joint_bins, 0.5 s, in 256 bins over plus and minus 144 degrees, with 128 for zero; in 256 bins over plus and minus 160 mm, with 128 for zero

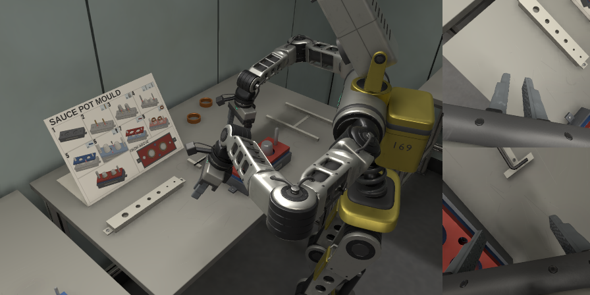R joints 83 36 -92 107 -106 84 25, 445 -117 101, 16 -1 -99, 72 -68 12, 95. L joints 118 75 -119 131 -113 74 72, 418 302 184, 46 10 -88, 21 -98 0, 20. Torso joints 467. Base. Camera 76 1055 944, 28 -75 -60, -94 -35 1

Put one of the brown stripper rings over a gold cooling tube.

126 131 129 117 123 119 131 206 128 128 128 128 128 128 128 46 130 128 128 128
